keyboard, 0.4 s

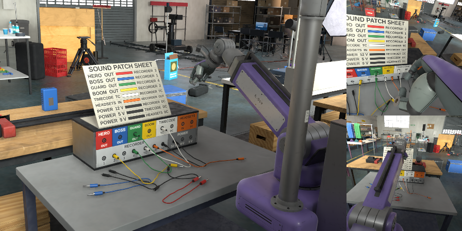R 87 323 1596, -46 88 -6, -12 0 99, 5, tips 18 30 104, 18 65 105, 7 36 86, -9 31 79, -18 32 70. Base. Camera 751, 1 28 96, 100 -4 0

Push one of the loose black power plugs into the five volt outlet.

> a23 f42 s11 q14 x1
